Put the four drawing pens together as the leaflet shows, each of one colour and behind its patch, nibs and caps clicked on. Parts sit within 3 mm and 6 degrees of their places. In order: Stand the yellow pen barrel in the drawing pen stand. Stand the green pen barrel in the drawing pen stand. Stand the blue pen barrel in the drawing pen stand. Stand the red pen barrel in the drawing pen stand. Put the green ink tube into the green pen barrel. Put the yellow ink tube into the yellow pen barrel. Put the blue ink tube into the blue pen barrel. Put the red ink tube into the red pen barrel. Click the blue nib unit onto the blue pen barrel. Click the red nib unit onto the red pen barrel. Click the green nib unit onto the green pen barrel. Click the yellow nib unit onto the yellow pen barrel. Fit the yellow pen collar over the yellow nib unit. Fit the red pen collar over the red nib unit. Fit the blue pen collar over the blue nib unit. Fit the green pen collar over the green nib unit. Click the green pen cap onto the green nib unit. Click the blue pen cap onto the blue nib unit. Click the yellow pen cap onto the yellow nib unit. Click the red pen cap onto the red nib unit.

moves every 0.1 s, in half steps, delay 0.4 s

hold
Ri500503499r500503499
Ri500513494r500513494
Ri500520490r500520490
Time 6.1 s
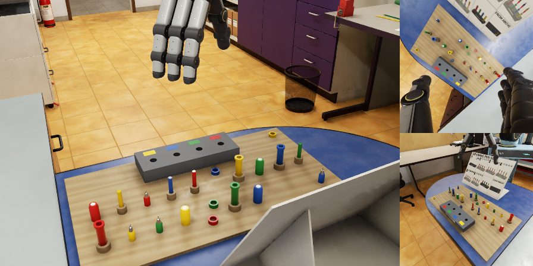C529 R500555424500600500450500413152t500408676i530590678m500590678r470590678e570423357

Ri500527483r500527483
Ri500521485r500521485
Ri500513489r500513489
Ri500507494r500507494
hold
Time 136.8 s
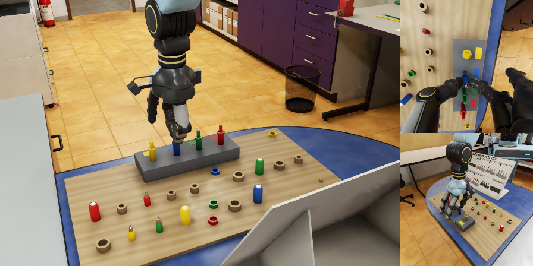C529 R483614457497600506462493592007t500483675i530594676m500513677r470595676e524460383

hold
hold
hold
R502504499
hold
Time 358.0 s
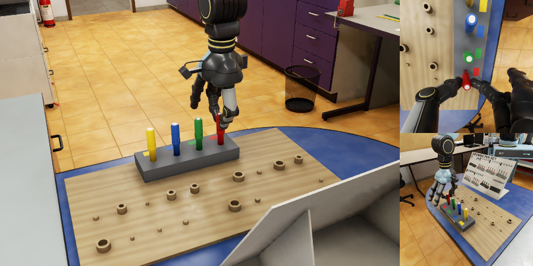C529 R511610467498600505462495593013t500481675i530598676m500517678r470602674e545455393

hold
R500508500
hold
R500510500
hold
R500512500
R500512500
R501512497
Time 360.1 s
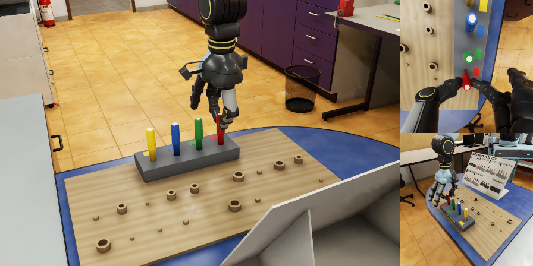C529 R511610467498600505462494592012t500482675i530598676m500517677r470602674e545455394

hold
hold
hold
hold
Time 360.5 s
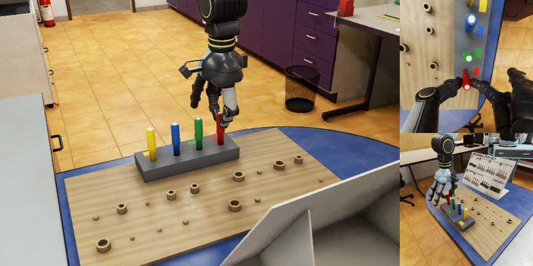C529 R511609467498600505462495593013t500481675i530598676m500517678r470602674e546455394

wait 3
R500502500
R500504500
R500506500
hold
R500502500
hold
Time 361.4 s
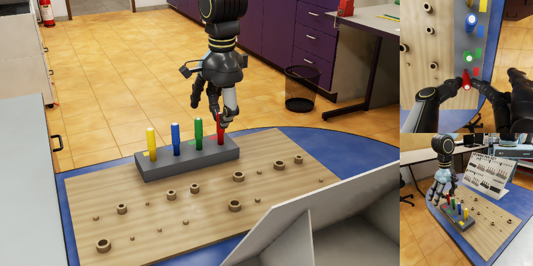C529 R511610467498600505462495593013t500481675i530598676m500517678r470602674e546455394

hold
Rt500512495i500500499m500480492
Rt500504499i500500499m500493498
Rt500499500i500501500m500500501
Ri500501500m500501500
Rt500499500
Rm500500499
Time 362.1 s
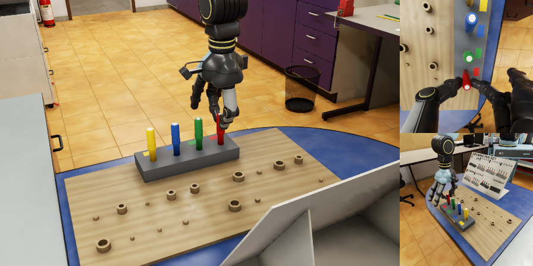C529 R511610467498600505462495593013t500481675i530597676m500517678r470602674e546455394

Rt500497499m500502499
Rt500492500i500509495m500507500r500508495
Rt500490500i500516490m500509500r500513491
Rt500493500i500520487m500506500r500517488
Rt500497500i500515489r500513490
Ri500511491r500510492
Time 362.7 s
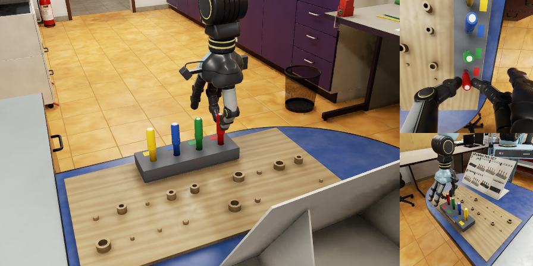C529 R511610467498600505462495593018t500479675i530598675m500520678r470602674e546455394

Rr500506495
Ri500503497
Ri500503497r500502498
hold
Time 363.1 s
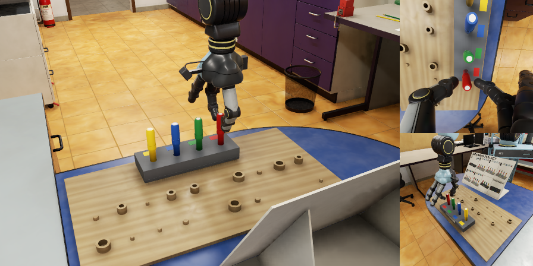C529 R511610467498600505462495593034t500470675i530616664m500527678r470616664e546455394

Ri500503497
hold
R500498500t500498500i500504496m500502500
R500492500i500506495
R500482500t500496500m500504500
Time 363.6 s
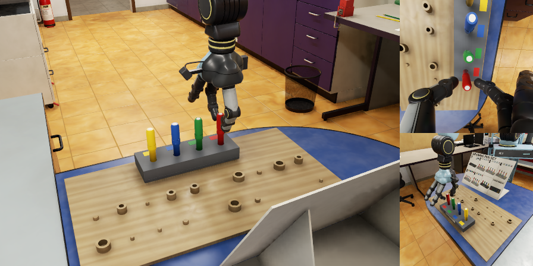C529 R511610467498600505462495593034t500470675i530617664m500528678r470624657e546455394

R499474498t500495500m500505500
R499466498t500496500i500505496m500503500
R499460498t500494500i500505496m500505500
R499452498t500497500i500505496m500503500
R498450496t500495500i500504496m500506500
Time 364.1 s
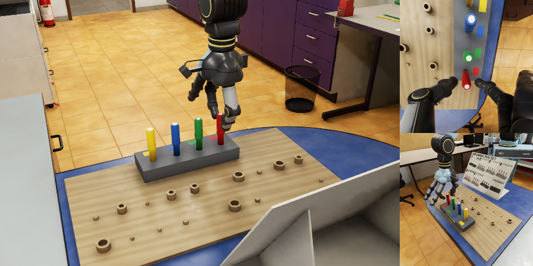C529 R511609468498600505462495593038t500468676i530617663m500530678r470624657e546454394

R498448492t500497500m500503500
R498452486t500494500i500503497m500505500
R495456476t500497500m500502500
R491464467t500494500i500505496m500505500
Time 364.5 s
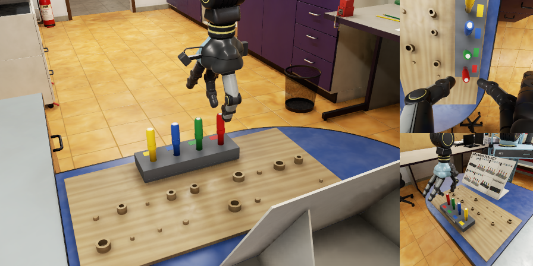C529 R511602467498600505462494592048t500463676i530622660m500534678r470624657e548450390

R488468461t500497500m500503500
R488470457t500494500i500502498m500505500
R488470457t500497500m500502500
R488472457t500495500m500505500
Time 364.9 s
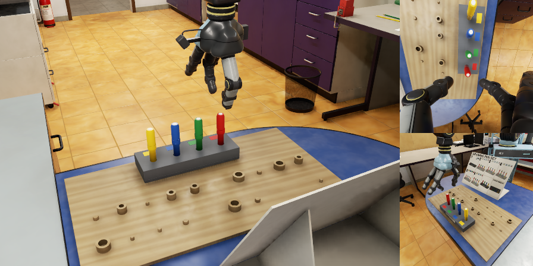C529 R510591464498600505462494592058t500458676i530622660m500540678r470624657e550444384

R489474459t500498500m500503500
R490474456t500495500m500506500
R490474456t500497500m500502500
R491474458t500495500m500505500
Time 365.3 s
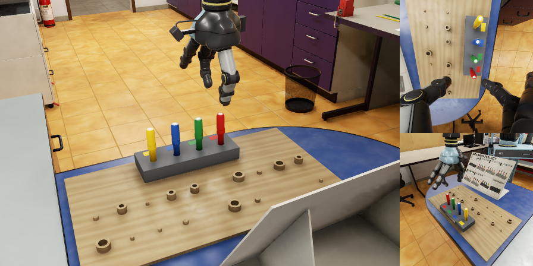C529 R508585456498600506462494592067t500454676i530625657m500544678r470624657e550438376

R493478466t500497500m500502500
R495484476t500495500m500505500
R498490486t500492500m500507500
Rt500490500m500510500
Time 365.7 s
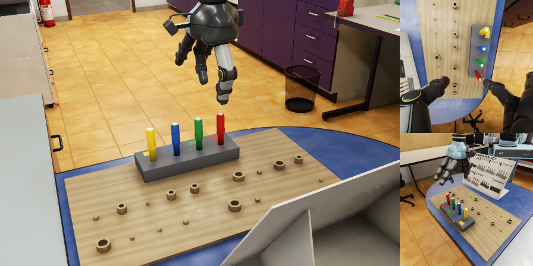C529 R506580448498600506462494592075t500450676i530625657m500548678r470624657e551433369

Rt500489500m500511500
Rt500488500m500511500
Rt500488500m500511500
Rt500487500m500511500
